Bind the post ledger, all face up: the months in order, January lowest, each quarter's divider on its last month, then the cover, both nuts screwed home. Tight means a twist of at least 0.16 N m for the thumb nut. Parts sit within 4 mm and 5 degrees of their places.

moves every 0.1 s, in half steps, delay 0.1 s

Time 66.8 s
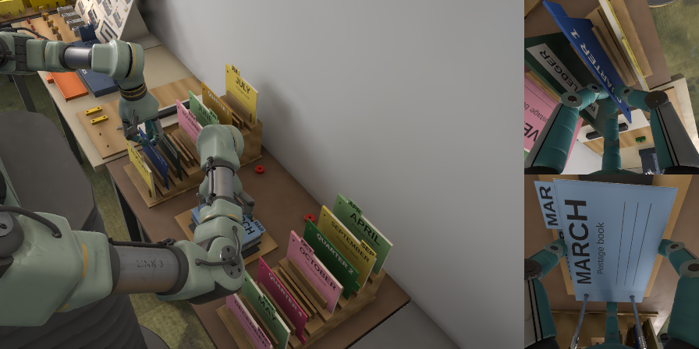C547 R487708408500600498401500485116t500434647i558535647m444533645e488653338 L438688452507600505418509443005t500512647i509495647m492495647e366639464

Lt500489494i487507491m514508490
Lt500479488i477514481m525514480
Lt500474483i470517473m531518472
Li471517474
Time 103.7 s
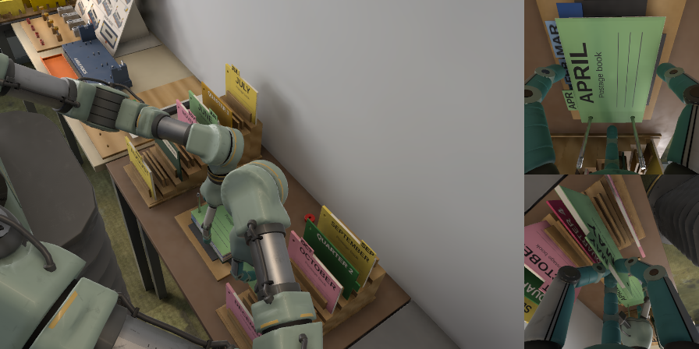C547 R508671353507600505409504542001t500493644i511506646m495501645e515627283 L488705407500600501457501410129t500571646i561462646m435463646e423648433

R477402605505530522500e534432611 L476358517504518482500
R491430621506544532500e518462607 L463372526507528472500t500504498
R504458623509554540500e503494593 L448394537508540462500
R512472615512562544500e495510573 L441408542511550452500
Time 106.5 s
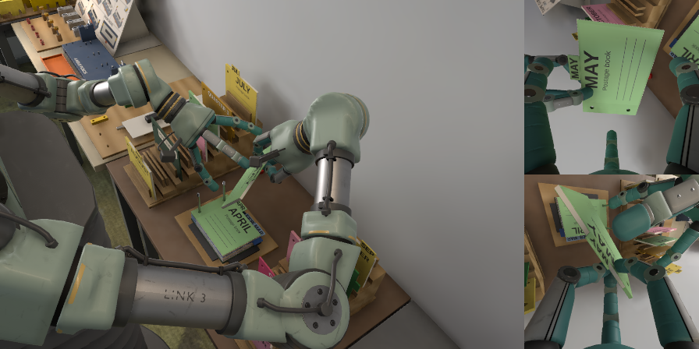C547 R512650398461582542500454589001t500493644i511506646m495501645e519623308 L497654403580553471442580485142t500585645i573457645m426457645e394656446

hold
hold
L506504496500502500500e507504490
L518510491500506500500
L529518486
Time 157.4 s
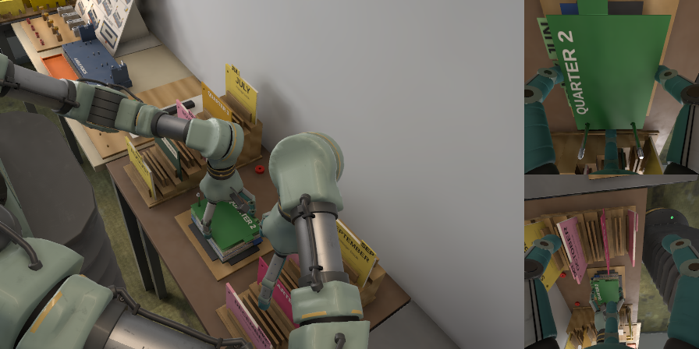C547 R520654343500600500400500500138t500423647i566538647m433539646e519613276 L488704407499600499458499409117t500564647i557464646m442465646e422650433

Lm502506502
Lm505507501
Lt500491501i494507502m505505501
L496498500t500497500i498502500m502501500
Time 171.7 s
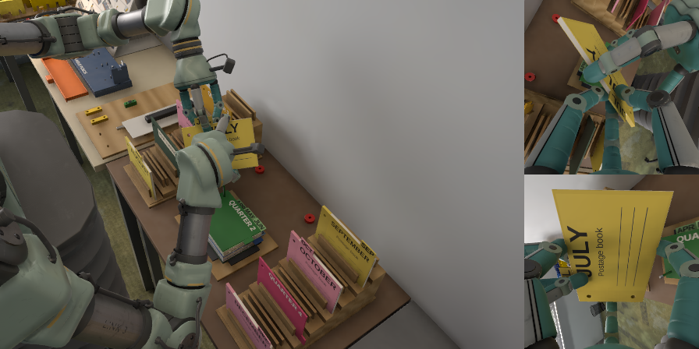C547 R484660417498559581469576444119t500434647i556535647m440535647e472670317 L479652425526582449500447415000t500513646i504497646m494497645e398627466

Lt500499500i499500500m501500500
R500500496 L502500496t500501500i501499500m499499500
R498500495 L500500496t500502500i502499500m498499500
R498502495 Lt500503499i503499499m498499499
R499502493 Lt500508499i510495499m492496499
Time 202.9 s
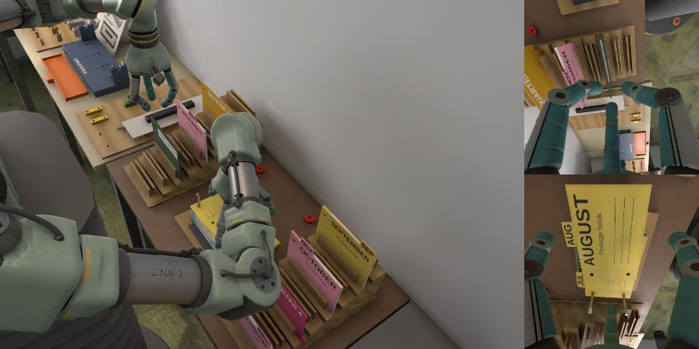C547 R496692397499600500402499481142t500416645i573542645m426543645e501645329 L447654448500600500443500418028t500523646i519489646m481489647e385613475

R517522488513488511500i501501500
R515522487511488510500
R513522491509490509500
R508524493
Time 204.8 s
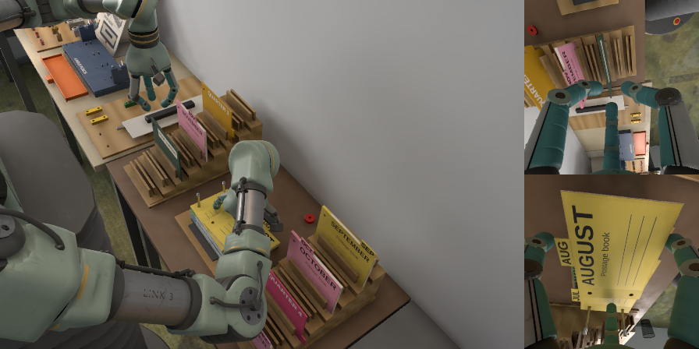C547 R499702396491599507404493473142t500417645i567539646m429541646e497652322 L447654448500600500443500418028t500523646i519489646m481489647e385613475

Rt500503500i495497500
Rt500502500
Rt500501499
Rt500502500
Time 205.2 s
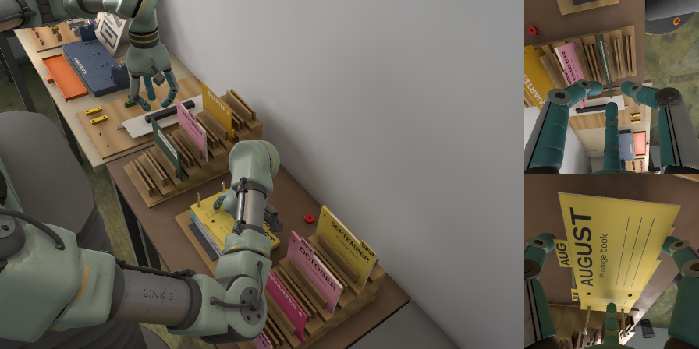C547 R499702396491599507404493473142t500419645i563537646m429541646e497652322 L447654448500600500443500418028t500523646i519489646m481489647e385613475

Rt500503500
hold
Rt500503501
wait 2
R496494498500498500500
R495492497498496499500e495500511
R488490496496490498500
R483488494496484496500
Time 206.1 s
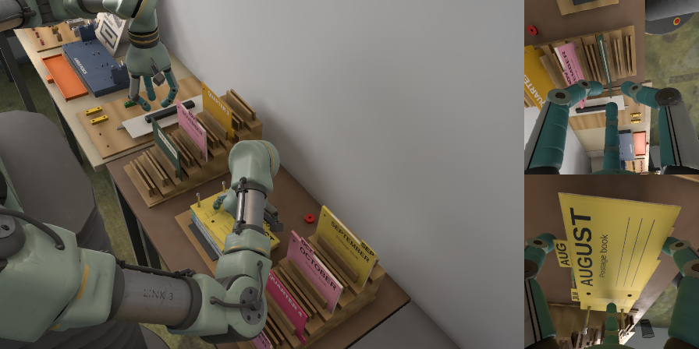C547 R499702396491599507404493472142t500419644i563538646m429541647e497652322 L447654448500600500443500418028t500523646i519489646m481489647e385613475

R475488492494476495500
R470488489494472495500
R466490488496468496500
R464492487496468496500
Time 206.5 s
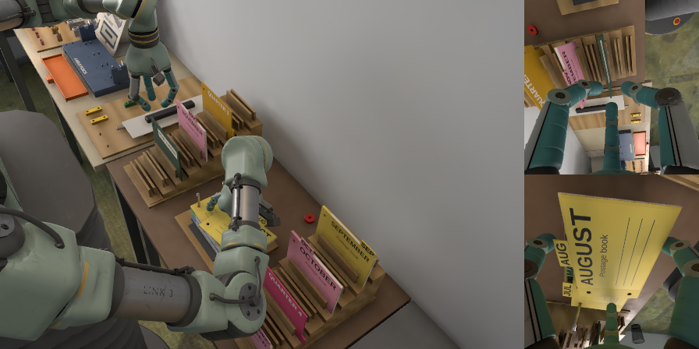C547 R496700395493600503407494463142t500420644i563538646m429541647e496652323 L447654448500600500443500418028t500523646i519489646m481489647e385613475

R466494488496468494500
R468496488495472493500
R473498491492478489500
R481500493489484486500
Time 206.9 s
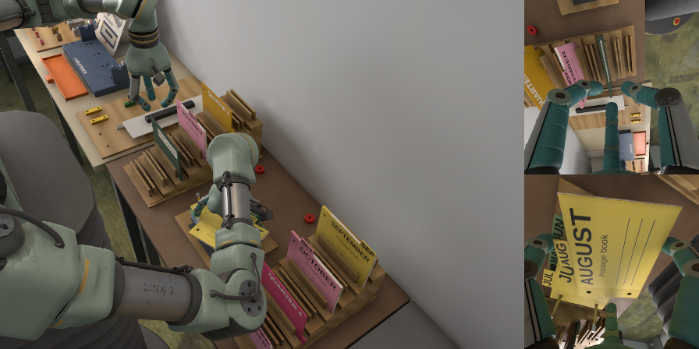C547 R492700393495600500414496450142t500420644i563538646m429541647e496652324 L447654448500600500443500418028t500523646i519489646m481489647e385613475

R488502496489490481500
R494504499490496479500
R496504500491498482500
R496502498494500486500
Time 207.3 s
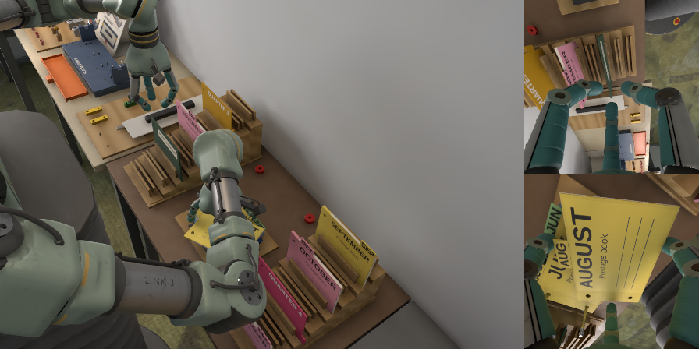C547 R489700393504600494418500442142t500420644i563538646m429541647e496651327 L447654448500600500443500418028t500523646i519489646m481489647e385613475

hold
hold
hold
hold
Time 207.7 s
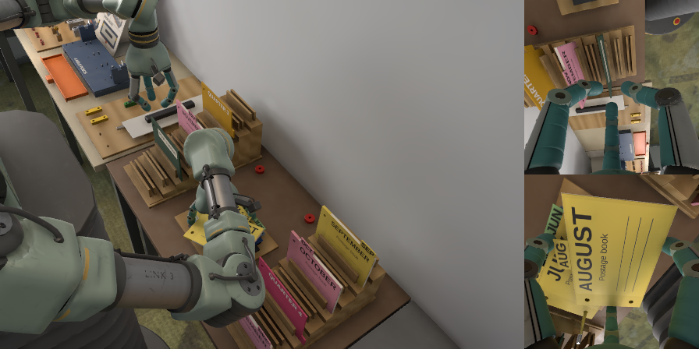C547 R489701393510599492418503442142t500420644i563538646m429541647e496650329 L447654448500600500443500418028t500523646i519489646m481489647e385613475

Rm500500499
hold
Rm501500499
Rm503499500
Rm504498501
Rm504497501
Rm504497501
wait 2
Rt500510503i492494501m503499500
Rt500513504m504498500
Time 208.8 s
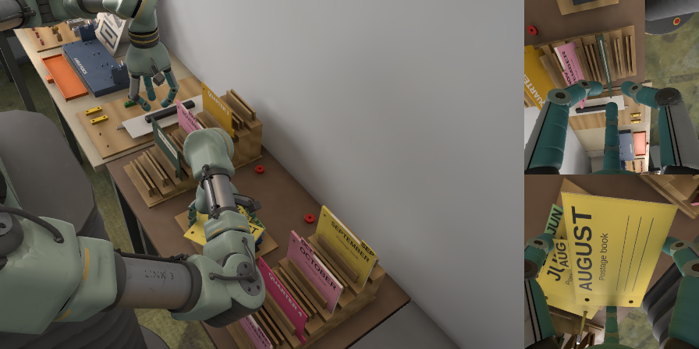C547 R489701393510599492419503442138t500419644i563538646m434538647e496650329 L447654448500600500443500418028t500523646i519489646m481489647e385613475

Rt500515504i492493501
Rt500515504m505497501
Rm506495502
Rm507493503
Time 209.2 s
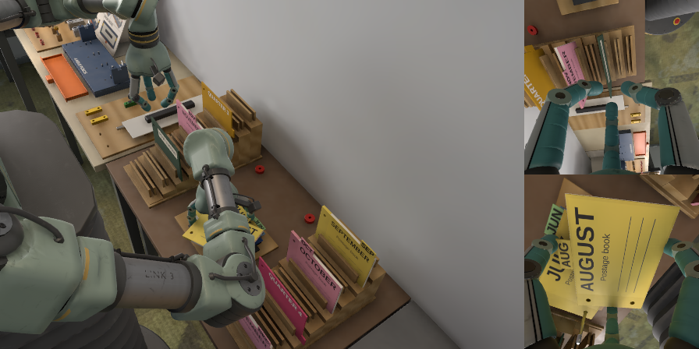C547 R489701393510599492418503442136t500423646i563540645m434539646e496650329 L447654448500600500443500418028t500523646i519489646m481489647e385613475

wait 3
Rm503496501
Rm504494501
Rm504493501
Rm505492501
Rm507491502
Rm509491502
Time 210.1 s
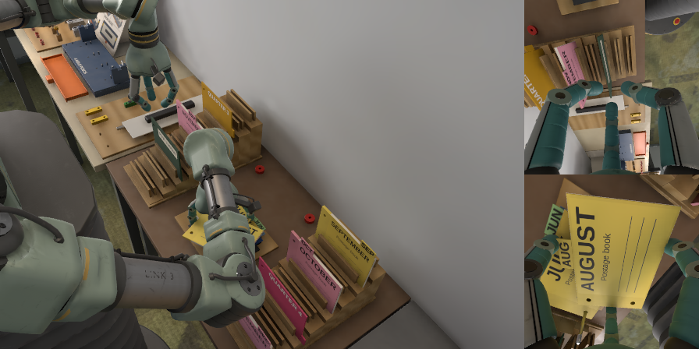C547 R489701393510599492418503442135t500424647i563540645m434537646e496650329 L447654448500600500443500418028t500523646i519489646m481489647e385613475

hold
hold
hold
R499494497
R499490497
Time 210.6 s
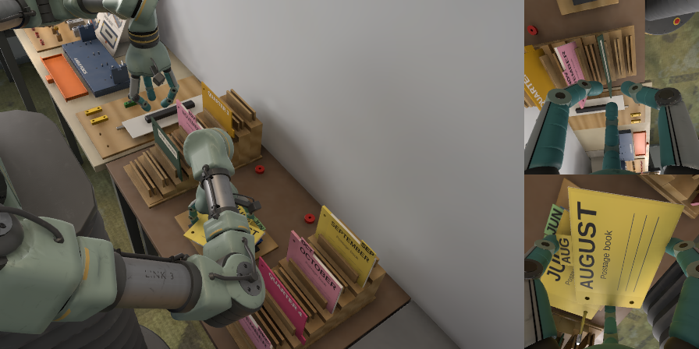C547 R489701393510599491418503442133t500424647i564541644m436534646e496650329 L447654448500600500443500418028t500523646i519489646m481489647e385613475

R500482496
R502476496e506490505
R504472497500502500500
R505470498502506501500
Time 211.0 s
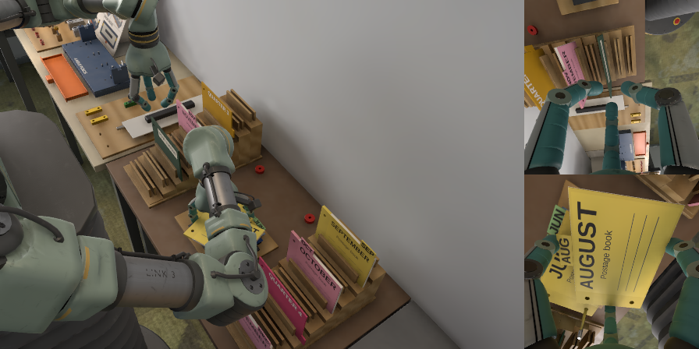C547 R489699393510599492418503442133t500424647i564541644m436534646e497649329 L447654448500600500443500418028t500523646i519489646m481489647e385613475

R510472503504514502500
R513474506505522503500
R518476509505530503500
R520478510506534505500
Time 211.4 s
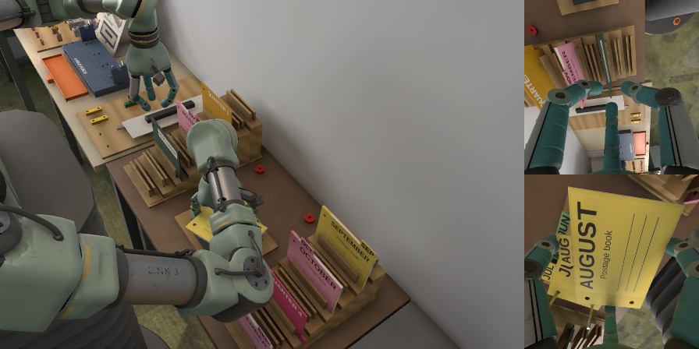C547 R490695393509599493415503448133t500424647i564541644m436534646e499647329 L447654448500600500443500418028t500523646i519489646m481489647e385613475

R521478511506536505500
R521480511508536506500
R519480512509536504500
R519480512507534504500e504496502
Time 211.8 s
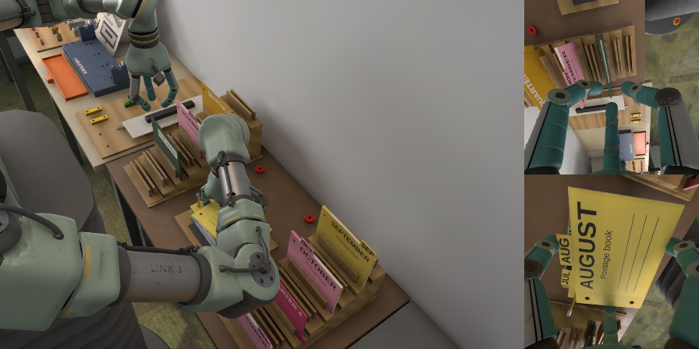C547 R494693395504600495406502465133t500424647i564541644m436534646e501645330 L447654448500600500443500418028t500523646i519489646m481489647e385613475

R514484507507528504500
R511486505505520503500
R506492501504512502500
hold
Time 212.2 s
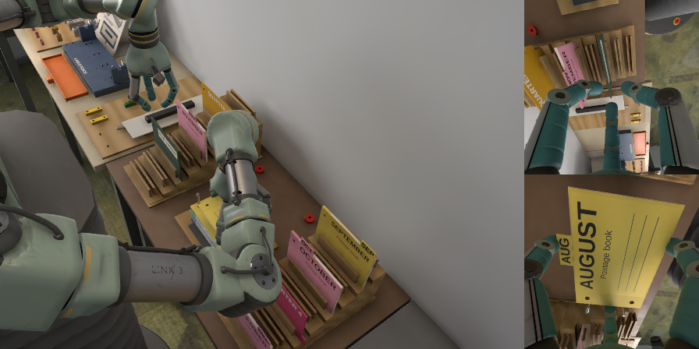C547 R496691397502600497402502478133t500424647i564541644m436534646e501644329 L447654448500600500443500418028t500523646i519489646m481489647e385613475

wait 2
R499496497
hold
R498496499 Lt500504500i505498500m496497500
R491496509 Lt500513500i512494500m488493500
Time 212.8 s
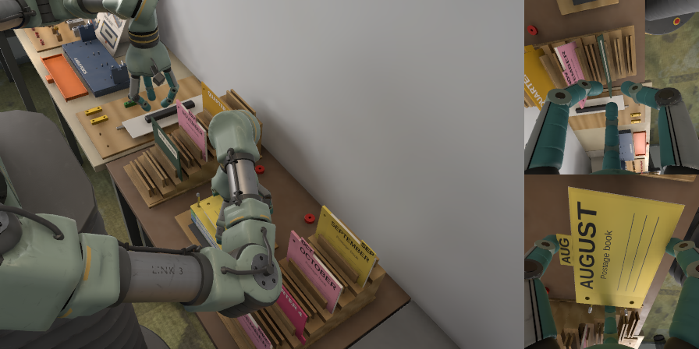C547 R496690397502600498402501481133t500424647i564541644m436534646e502644329 L447654448500600500443500418028t500523646i519489646m481489647e385613475

R482496522 Lt500520500i518490500m482489500
R471496537501498498500 Lt500525500i522487500m477487500
R464496545 Lt500526500i524486500m476486500
R466496541501496498500 Lt500527500i525485500m475486500
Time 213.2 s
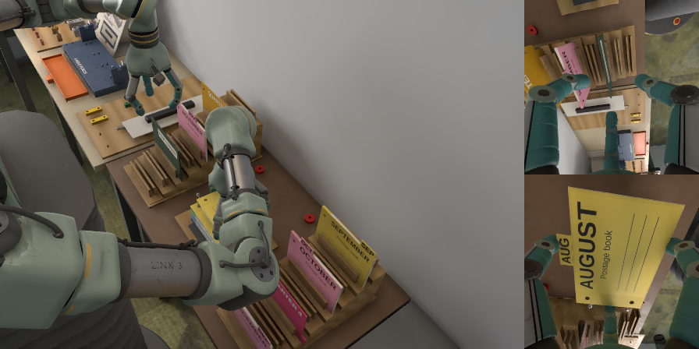C547 R494690400502600498402502481133t500424647i564541644m436534646e500644332 L447654448500600500443500418066t500542647i535480647m465480647e385613475

R471496535 Lt500526500i525486500m476486500
R480498522 Lt500516500i517490499
R488500512 Lt500510500m491495499
hold
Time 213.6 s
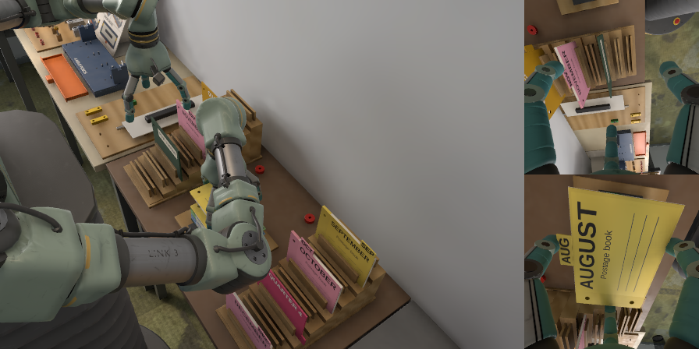C547 R490690407503600498402502479133t500424647i564541644m436534646e498643338 L447654448500600500443500418134t500575647i565462647m435462647e385613475

R496502500 Lt500502500
R498504499
R499504497 Lt500499500
R499504497
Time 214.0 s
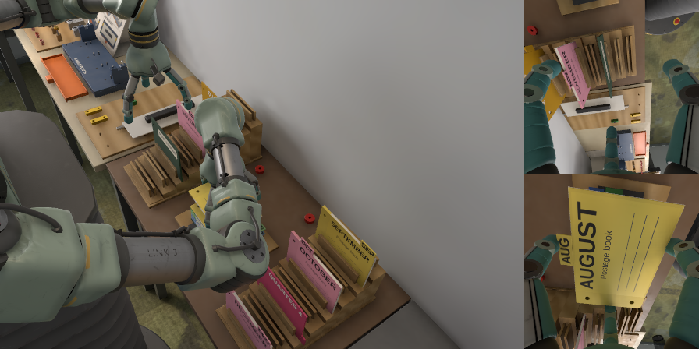C547 R489691407503600498402502479133t500424647i564541644m436534646e497643339 L447654448500600500443500418138t500578647i567462646m433462647e385613475

R499502497
hold
hold
hold
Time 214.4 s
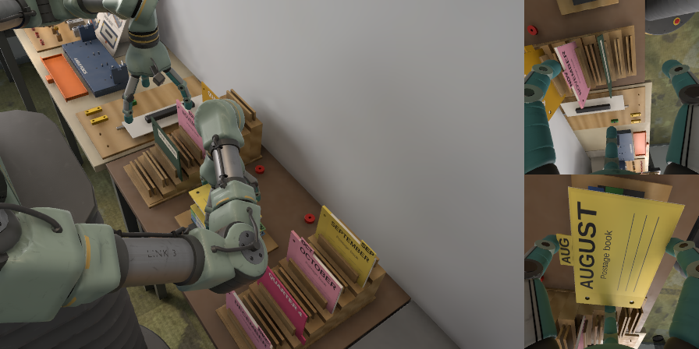C547 R489692407503600498402502479133t500424647i564541644m436534646e496644339 L447654448500600500443500418138t500577647i567462646m433462647e385613475

R500514496
R500530496e477526497
R500550496
R499558497
R499550497
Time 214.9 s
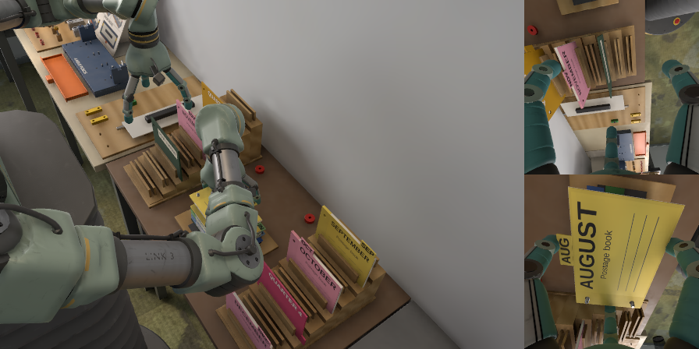C547 R489696407503600498402502479133t500424647i564541644m436534646e494647338 L447654448500600500443500418138t500577647i567462646m433462647e385613475

R499534497
hold
hold
hold
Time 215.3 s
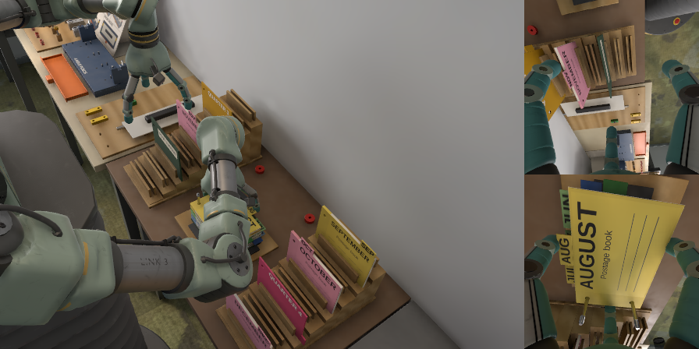C547 R489702407503600498402502479133t500424647i564541644m436534646e491650338 L447654448500600500443500418138t500577647i567462646m433462647e385613475

hold
Rt500509502i493493502m501502500
R499496497t500503501i498498501m500501500
R499494497t500499500i501500500m499500500
R499490497t500497500i502501500m498499500
R499480497t500497500i503501500m497500500
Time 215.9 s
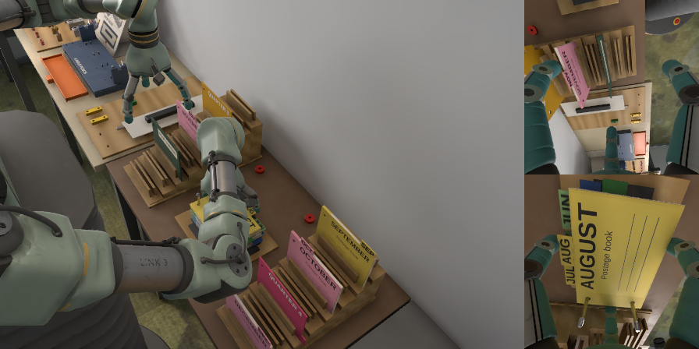C547 R489703407503600498402502479136t500424647i565542644m435536646e491651338 L447654448500600500443500418138t500577647i567462646m433462647e385613475

R499464497t500496500i503502500m497502500
R499434497t500493498i508502500m493506499
R499408497t500496499i505500501m495505500
R499402497m497504500
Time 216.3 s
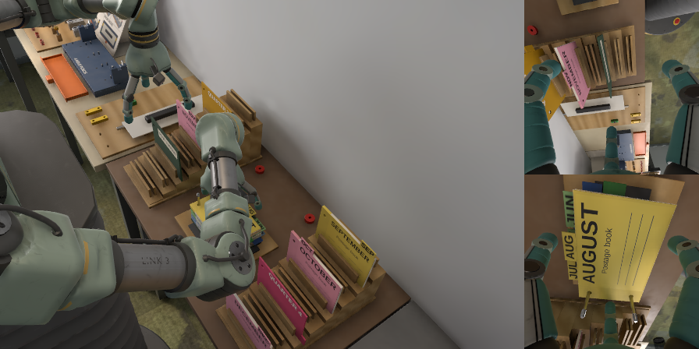C547 R489699407503600498402502479142t500418646i570544644m431538646e492649338 L447654448500600500443500418138t500577647i567462646m433462647e385613475

R499414497i499498502
R498442495
R500468496
hold
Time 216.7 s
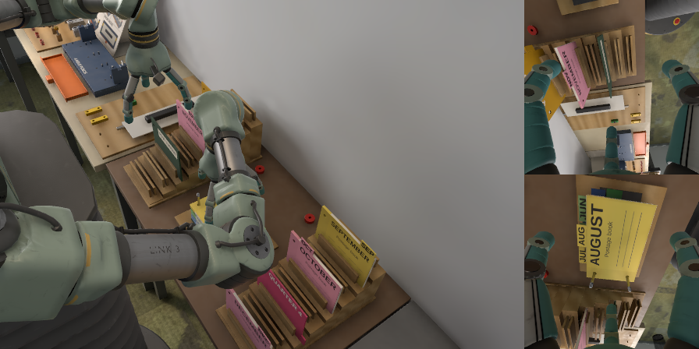C547 R489686407503600499402503479142t500416646i573543645m427542645e499640340 L447654448500600500443500418138t500577647i567462646m433462647e385613475

R499494497i500499500
hold
hold
R508486493502502501500t500510501i492495501m506497501
R517472488502506501500t500513501i490494501m509495501
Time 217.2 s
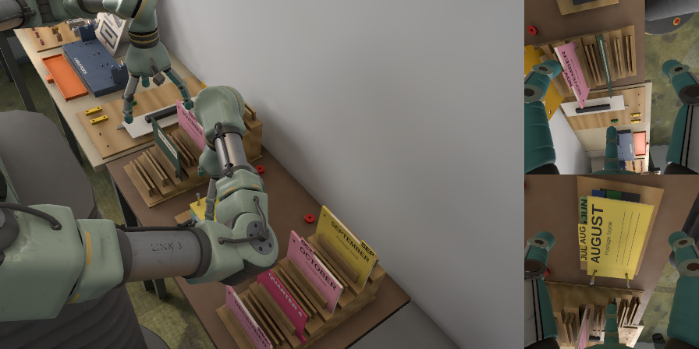C547 R489684407503600498402502479142t500417646i572542646m428542646e500639340 L447654448500600500443500418138t500577647i567462646m433462647e385613475

R538446478503514499500t500513501i489494501m511494501e532466485
R553424470503520499500t500509500i490494500m511494500e547448477
R567406464504524497500t500506500i490495500m510494500
R574396459504526500500t500505500i491495500m510494500
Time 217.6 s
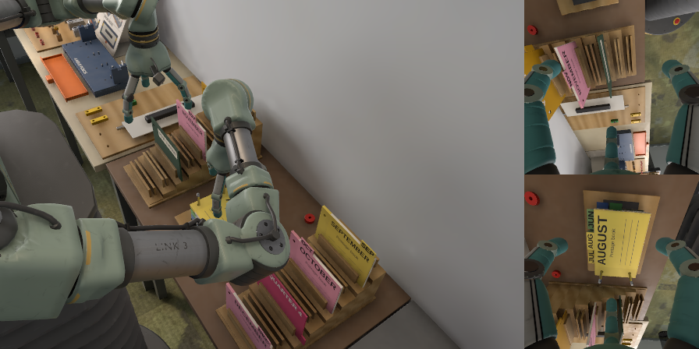C547 R495677405503600499401503486119t500432647i558534647m441534647e504635338 L447654448500600500443500418138t500577647i567462646m433462647e385613475

R580398455504528500500t500505500i490495500m510494500
R587402451504530500500t500506500i490494500m510494500
R597416448505532498500t500507500i490494500m510494500e546438447
R605428445505534498500t500508500i490494500m510494500
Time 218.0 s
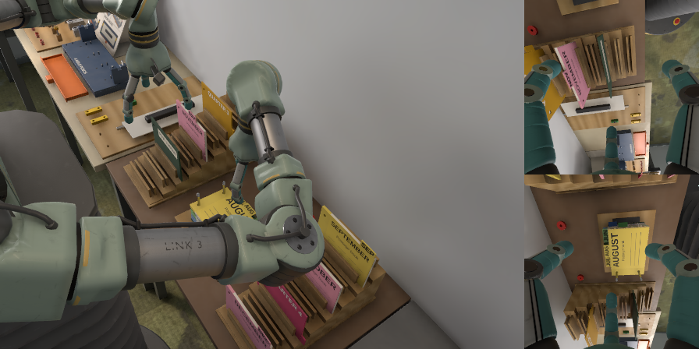C547 R507662398504600501400504500097t500439647i547527647m453527647e514623331 L447654448500600500443500418138t500577647i567462646m433462647e385613475

R612440442505536498500t500508500i490494500m510494500
R615446439505536498500t500508500i490494500m510494500
R616452437505536498500t500508500i489494500m511494500
R616462437505536498500t500509500i489494500m511494500e518476451
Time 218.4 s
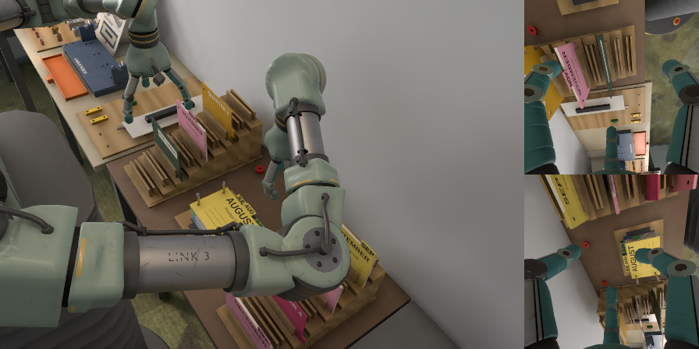C547 R524653390505600504402504519072t500449647i535520647m465520647e520615321 L447654448500600500443500418138t500577647i567462646m433462647e385613475

R615482439504534497500t500511500i489493500m511494500e509496460
R610504441504530497500t500512500i489493500m511494500e501516467
R592528450503524499500t500513500i495497500m505497500
R571544460503518499500t500513500i495497500m505497500
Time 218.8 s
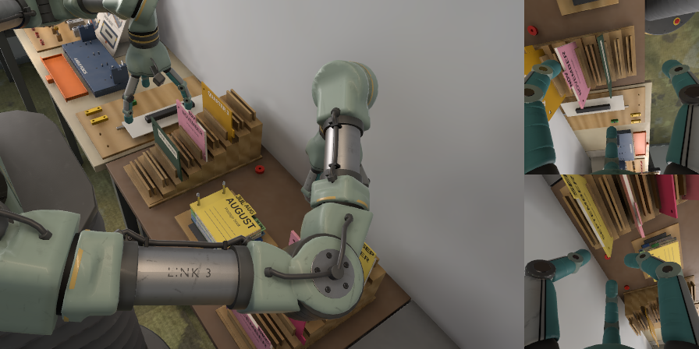C547 R541651381506600505407504536044t500462647i522513647m477513647e522613313 L447654447500600500443500418138t500577647i567462646m433462647e385613475

R545546473t500513500
R523540485t500506497i490494496m510494496
R506526492t500504499i499500499m501499499
R499512497t500502500i501501500m499500500
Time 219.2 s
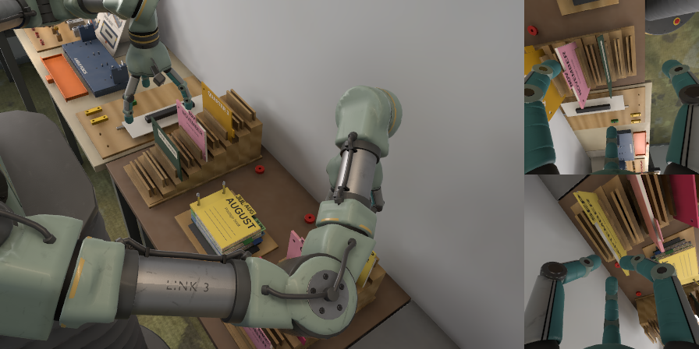C547 R549658377506600505409504541025t500476646i516509646m484509645e521618311 L447654447500600500443500418138t500577647i567462646m433462647e385613475

Rt500502501
hold
hold
R498510499
R498526499
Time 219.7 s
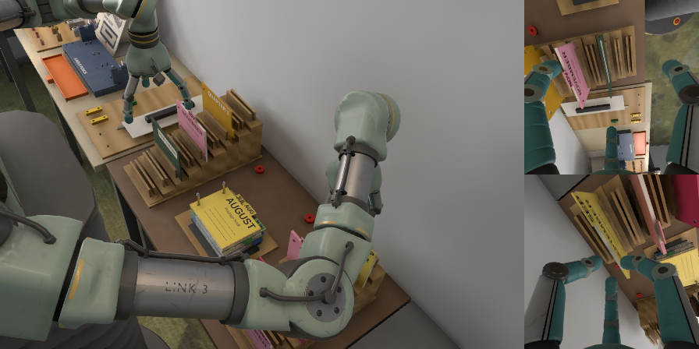C547 R549659377507600505409504541028t500478646i519511646m481511646e520619311 L447654448500600500443500418138t500577647i567462646m433462647e385613475

R498540499
R497548496
R496544498
R496536498
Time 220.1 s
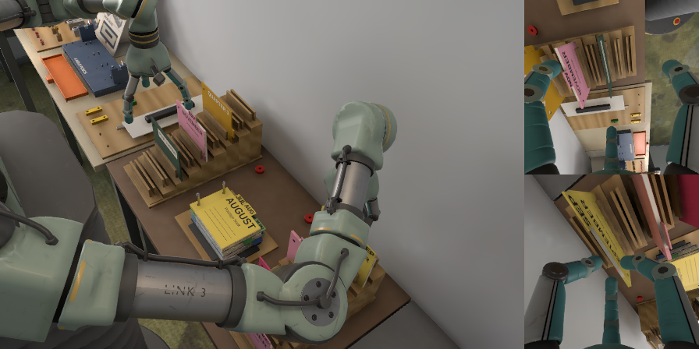C547 R549665377507600505409504541028t500478646i519511646m481511646e519622311 L447654448500600500443500418138t500577647i567462646m433462647e385613475

hold
R498510499
hold
hold
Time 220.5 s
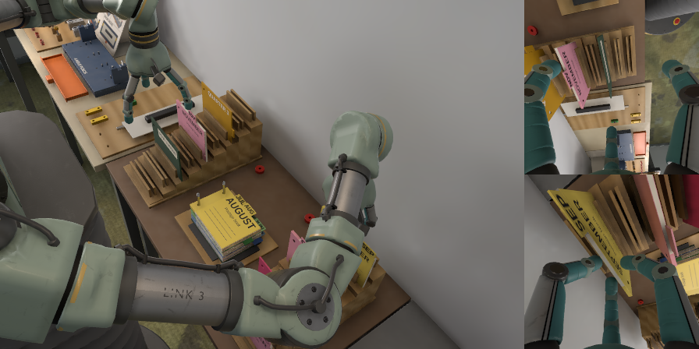C547 R549669377507600505409504541028t500478646i519511646m481511646e518625311 L447654447500600500443500418138t500577647i567462646m433462647e385613475

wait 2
Rt500504500i496498500m504498500 L499498497
hold
Rt500505500i496498500 L500498496
Rt500505500i496497500m504498500 L502498496
